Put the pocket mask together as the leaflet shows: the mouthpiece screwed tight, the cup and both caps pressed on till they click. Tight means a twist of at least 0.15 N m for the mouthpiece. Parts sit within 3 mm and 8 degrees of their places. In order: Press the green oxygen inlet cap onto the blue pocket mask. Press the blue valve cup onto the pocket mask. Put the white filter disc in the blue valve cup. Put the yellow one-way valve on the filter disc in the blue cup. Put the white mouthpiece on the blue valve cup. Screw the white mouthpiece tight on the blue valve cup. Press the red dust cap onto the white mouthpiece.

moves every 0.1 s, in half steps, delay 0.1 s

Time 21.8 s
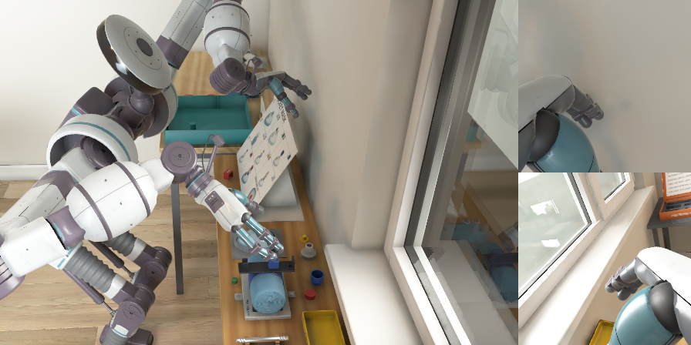C533 R510703506573564522525505403119t521487652i530630654m506630655e370700463 L539693649579558479471504404119t521513652i530370654m506370654e471619734

hold
R500498500 L500498500
R498490500e498488500 L498490500e500492502
R498480500e496478500 L498480500e498484502
R498470500e498472500 L498470500e496474500
R500464500e502474500 L498464500e496468500
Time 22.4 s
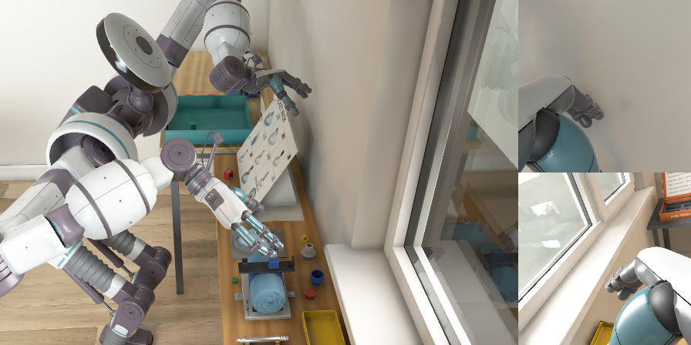C533 R510701506573564522525505403119t521487652i530630654m506630655e370698463 L538691649579558479471505404119t521513652i530370654m506370654e470617734

R500456500e508474497 L500456500e494460500
R500450500e514482497 L500450500e492458503
R500444500500500498500e524496494 L500444500e488458505
R500452500e518492497 L500452500500500498500e490460503
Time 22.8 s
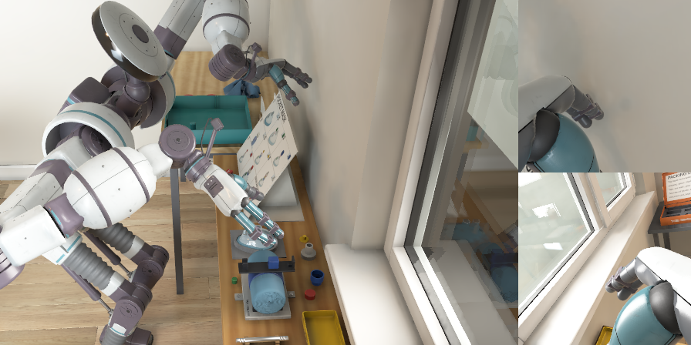C533 R510692506573564522525505403119t521487652i530630654m506630655e371693462 L538682649579557479471505404119t521513652i530370654m506370654e469609734

R500458502e516488497 L500458500e494462500
R500462500e516488499 L500460500e496462500
R500458500e518490499 L500456500e494462502
R500458500e514484499 L500460500e496462502
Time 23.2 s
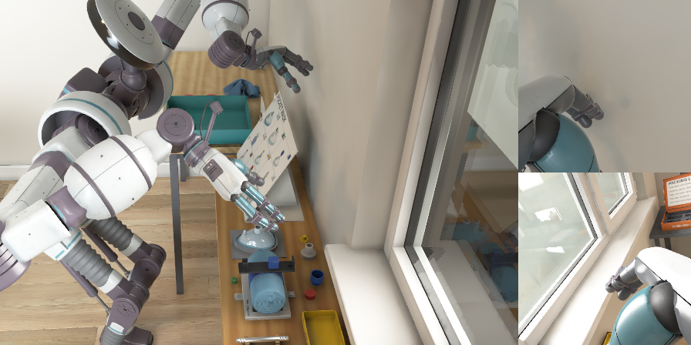C533 R510682506574564522525504403119t521487652i530630654m506630655e375691462 L538672649580557479471505404119t521513652i530370654m506370654e467601735

R500456500e514482499 L500456500e496462502
R500458500e512478501 L500456500e496460500
R500456500e512476501 L498456500e494460502
R500456500e510474501 L498458500e494460502
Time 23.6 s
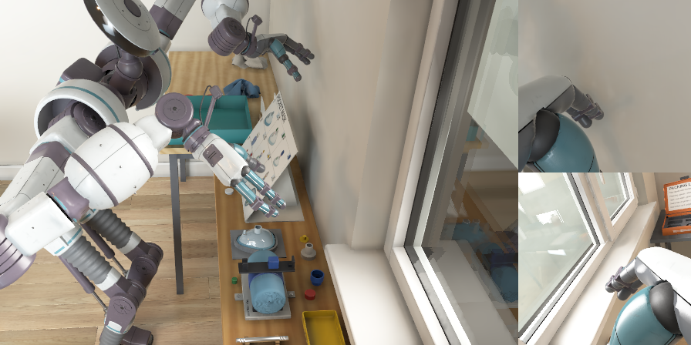C533 R509673506574564522525504403119t521487652i530630654m506630655e378687462 L538662649579557479471505404119t521513652i530370654m506370654e466593735

R500458500e508474501 L500456500e494460502
R500458500e506470502 L500458500e496460500
R500460500e502468502 L500460500e498460500
R500456500e504466502 L498456500e496460502
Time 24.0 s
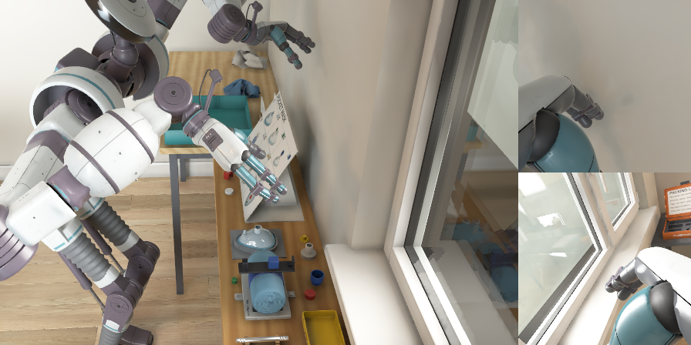C533 R509663506574564522525504403119t521487652i530630654m506630655e379682462 L538653649579557479471505404119t521513652i530370654m506370654e465584735

R498456500e502466502 L498456500e496460502
R498454502500500498500e504466502 L498454500500500498500e494458502
R498458500e500466502 L500458500e496460500
R500460500e500464502 L500460500e498462502
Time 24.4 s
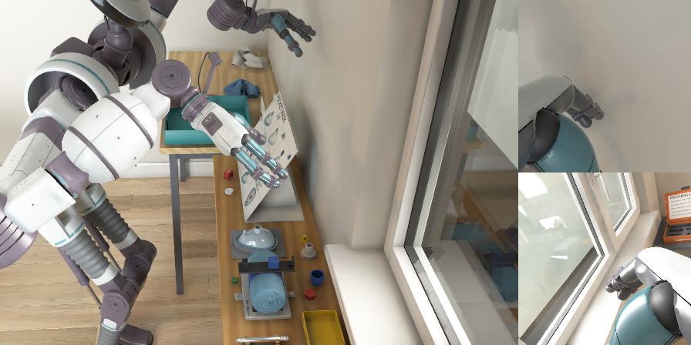C533 R509655506574564522525504403119t521487652i530630654m506630655e380674462 L538645649580557479471505404119t521513652i530370654m506370654e464576735

R500460500e500464504 L500460500e498462502
R498456500e500462504 L498456500e494460502
R498458500e500464504 L498458500e494462502
R498460500e500466504 L498460500e494464502
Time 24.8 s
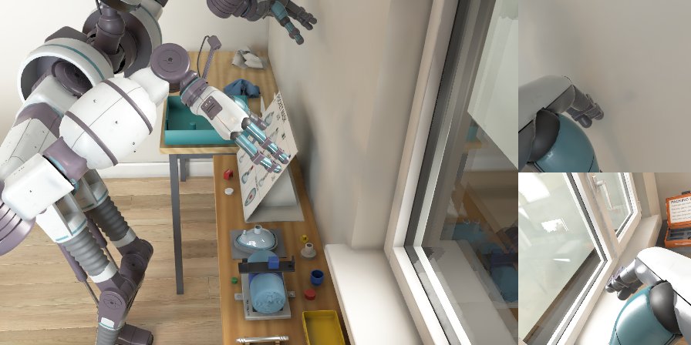C533 R509645506574563522525504403119t521487652i530630654m506630655e380667463 L538635649580556479471505404119t521513652i530370654m506370654e463568736

R500464500e500468506 L500462500e494466502
R500464500e498468506 L500464500e494468502
R500466500e499468508 L500466500e496472502
R502472500e497470508 L502470500e496474502
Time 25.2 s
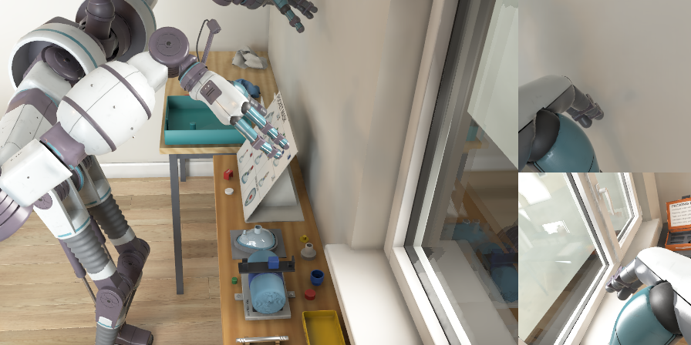C533 R509637506574563522525504403119t521487652i530630654m506630655e380660464 L537627649580556479471505404119t521513652i530370654m506370654e462560736

R504480500500500502500e497472508 L504480500500500502500e496476498
R504490500e497480508 L504492500e498484498
R504502500500500502500e500492506 L506502498500500502500
R504510500e504502504 L506508500
